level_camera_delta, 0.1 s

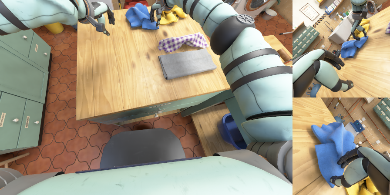R 59 375 593, -3 100 4, -53 -5 85, 32, tips 13 17 105, 18 62 105, 4 62 105. L -143 284 410, 8 97 25, -29 26 -92, 40, tips 12 -13 104, 17 -65 105, 3 -65 105. Base. Head -6 54. Camera 1219, 3 94 34, 100 -3 0

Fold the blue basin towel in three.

R500507500500500500501t500499500i500500500m500500500 L500500500500500500501t500500500i500500500m500500500 B500500500
